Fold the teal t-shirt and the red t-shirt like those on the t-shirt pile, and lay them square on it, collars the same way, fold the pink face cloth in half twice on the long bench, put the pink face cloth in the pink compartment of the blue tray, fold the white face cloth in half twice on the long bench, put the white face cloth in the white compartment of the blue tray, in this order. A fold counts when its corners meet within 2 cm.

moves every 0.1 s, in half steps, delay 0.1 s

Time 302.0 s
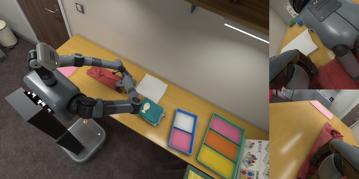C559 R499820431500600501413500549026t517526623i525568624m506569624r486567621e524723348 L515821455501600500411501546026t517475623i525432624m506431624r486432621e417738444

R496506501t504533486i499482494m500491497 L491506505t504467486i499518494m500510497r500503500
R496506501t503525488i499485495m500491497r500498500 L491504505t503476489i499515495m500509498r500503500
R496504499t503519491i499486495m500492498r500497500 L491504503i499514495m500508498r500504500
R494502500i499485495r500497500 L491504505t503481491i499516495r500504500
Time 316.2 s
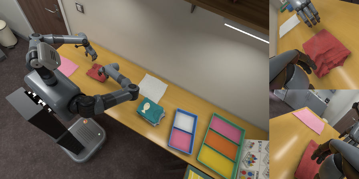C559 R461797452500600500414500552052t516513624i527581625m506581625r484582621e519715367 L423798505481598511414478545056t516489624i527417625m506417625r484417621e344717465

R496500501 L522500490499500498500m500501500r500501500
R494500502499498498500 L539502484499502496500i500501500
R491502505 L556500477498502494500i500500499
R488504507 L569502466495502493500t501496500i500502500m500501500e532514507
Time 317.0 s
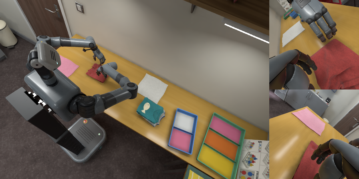C559 R457799454501600500414501551052t516513624i527581625m506581625r484582621e517715370 L446799493488599507414487549050t517486623i527420624m506419624r484418621e354723468

R484504510 L575504462495502491500i500499500
R486508507 L561504469495502491500
R489514504 L547510476497502491500
R491526505 L536524482497500491500
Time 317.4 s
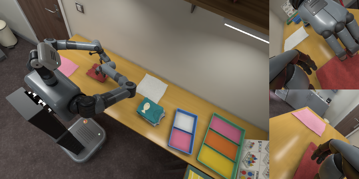C559 R454800455501600500414501550052t516513624i527581625m506581625r484582621e515717373 L461800486494600504414493550053t517488624i527419624m506419625r484418621e364728468

R491536505 L525538487495500493500
R493544505 L516548492495500493500
R496546501 L511550496498500494500
R498540501e488520502 L505542496
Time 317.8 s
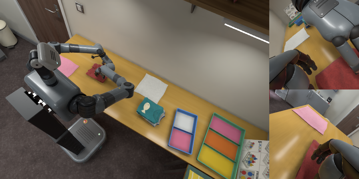C559 R453808457500600500414501550052t516513624i527581625m506581625r484582621e512722375 L467809483500600500414500550053t517488624i527419624m506419625r484418621e369733465

R498532501e488516507 L501532497
R501524502e491510503 L499526498
R500522500e492512503 L501524497
R500522500e494510500 L502520499
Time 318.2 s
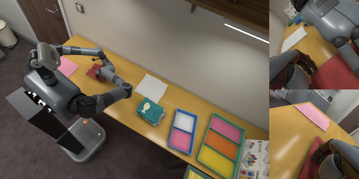C559 R452815457500600500413500550052t516513624i527581625m506581625r484582621e509725376 L467816483500600500414500551053t517488624i527419624m506419625r484418621e372737464

R500522500 L502518499
R498516501 L502516499
R500514500 L499514498
R501514497500500500500 L500510500t500499500
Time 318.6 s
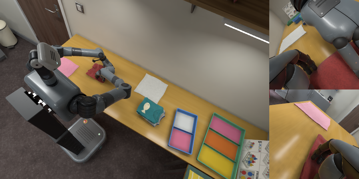C559 R452818457500600500414500550052t516513624i527581625m506581624r484581621e508728376 L468819482500600501414500551053t517488624i527419624m506419625r484418621e373738463

R501514497t500502500i500498500m500498501r500497500 L500510500t500497500i500503500m500502500r500503500
Rt501506500i500497500r501494500 Lt501493499i500504500r501507500
R500512500t501518498i499490499m500495500 L498508501t502480497i499510499m500506498
R500512500t503531492i499482497m500491498r500495500 Lt503467493i499517498m500510498r500505500
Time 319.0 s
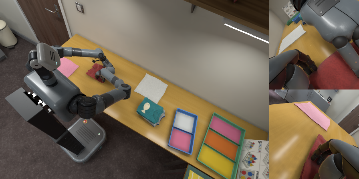C559 R452818457499600502413499550046t517516624i526578625m506579624r485577621e508728376 L467820482500600501414500550049t516486623i526421624m506421625r485423621e374739462

R502512499t504537488i498478495m500487498r500495500 L498508501t504462489i498521496m500512497r500504500
Rt503525491i499482496m500488499r501493500 Lt503471490i499518496m500512498r501506500
Rt501510497i499490498r501491500 L498504501t502487496i499512497m500509499r501508500
Rt500502500i499492499m500495500r501492500 Lt501495499i499509498r501508500
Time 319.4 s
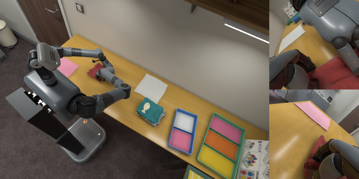C559 R452819458500600501413499550008t518542618i525565623m506568623r485571621e507729376 L467821482500600501414500551010t517460618i525434623m506431623r485429621e373739462

R502508499t500500501i500494499m500496500r501493500 L497502503t501498501i499508499m500506500r501507500
R500510500t500498502i500496500r501494500 L496504506t501500501i500506499
R500510500i500495499 Lt501498500i499507499m500505499r500503500
R500508500t501502500m500497500r500496499 L495506504t501494499i499508498m500506499r500503500
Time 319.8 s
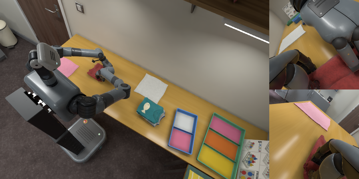C559 R451819458500600501413499550011t517536621i525563624m506565623r486563622e507729377 L467820483501600501414500551012t518463620i525435624m506434624r486437621e373739462

R500508500t501507498i500494499m500497500 L495506504t501491497i499510497m500506498
R501508502t502516494i499489497m500494499 Lt502480492i499516495m500510497
R501508502t503524490i499485495m500492498r500498500 L495506504t503476489i498519493m500511496
R498508501t504527487i499482493m500491497r500497500 L493506505t504475489i498520493m500512496r500501500
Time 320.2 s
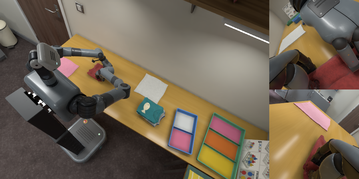C559 R451819458500600501413499550008t517537621i525561624m506562623r486561621e507729377 L466820483501600501414500551009t517461620i525436624m506435624r486440621e373739462

R498508501t505528487i499482493m500491497 Lt504475488i498521492
R499508503t505528486i498482493m500490497r500497500 L495506504t504475488m500513495r500502500
Ri498481493r500496499 L495506504t504474487i498523492m500514495r500502500
R498508501t505529485i498480492m500489496 L494506507
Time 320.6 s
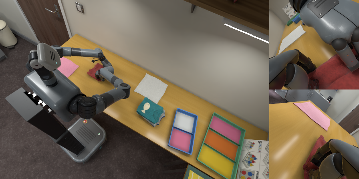C559 R450819458500600501414500550006t517539621i525560624m506561624r486560622e506729377 L466820483501600501414500551008t517460620i525435624m506435625r486441621e372739462

R498508501r500496499 L494506507i498523491r500502500
Rt505530485i498480491m500489496 Lt504473486i498524490m500515494
hold
Rr500497500 L495506504500500500500
Rt505531484i498479491
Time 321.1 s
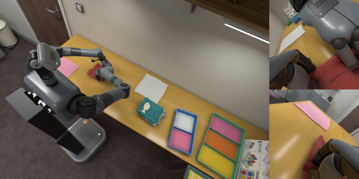C559 R450819458500600501414500550005t516538621i525559624m506560624r486558621e506729378 L466820483501600501414500551007t517460620i525436625m506436625r487444621e372739462

Rr500497499 Li498524491
Rr500497499
Rm500489496r500497499 L499508503r500501500
Rr500497499 Li498524490
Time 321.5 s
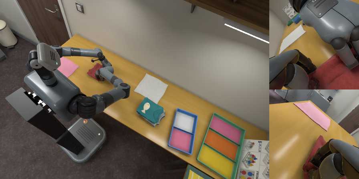C559 R450819458500600501413500550005t516538622i525559624m506560624r487557622e506729378 L465820483501600501414501550007t517460621i525436625m506436625r487444621e372739462

Rt505532484 Lt505472486
Rm500489495
Lm500515494
hold
R502508499 L499506503
R500502500 L499500503e499492504
R499494498r500496499 L501492502
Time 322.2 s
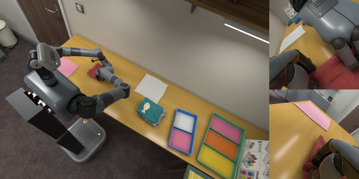C559 R450819458500600501413500550005t516538622i525559624m506560624r487557622e506729378 L465820483501600501414501550007t517460621i525436625m506436625r487445621e372739462

R500482500m500488495 L501482502r500501500
R500470500 L500472500
R499464498 L501464497t504471485i498524490
R502464495i498478491 L503464497
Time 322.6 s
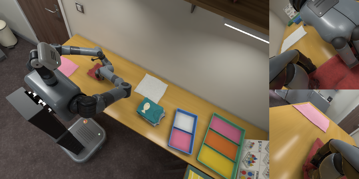C559 R450814458500600500414500550005t516538622i525559624m506560624r487556622e508726377 L465816483501600501414500550007t517460621i525436625m506437625r487445621e370737464

R503472497 L502472499m500515494
R504482499t505532483 L501480497
R502492499t505533483i498478490r500497499e503488503 L499490498i498524490
Rm500488495 Li498525490
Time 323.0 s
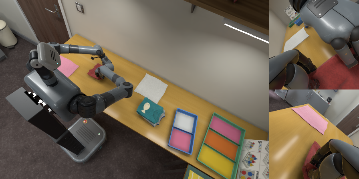C559 R451809458500600500414500550005t516538622i525559625m506560624r487556622e510723376 L466810483501600501414500551007t517460621i525437625m506437626r487445621e368734465

hold
Rm500487495 L500500500
Rr500496499 Lt505470485m500515493r500501500
hold
R498498501t506534483i498477490 L498500501
R498492501m500487494 L498494501
